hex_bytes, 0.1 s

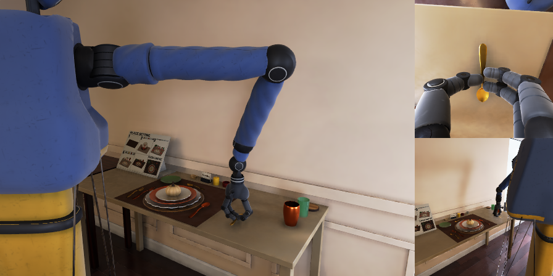R 133 642 1233, 0 100 1, -82 0 57, 0, tips 0 -13 158, 15 9 160, -15 9 160. Base. Camera 676, 0 21 98, 100 0 0

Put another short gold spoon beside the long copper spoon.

8079238017DE80580CFFD800800800800800800800800800800800800
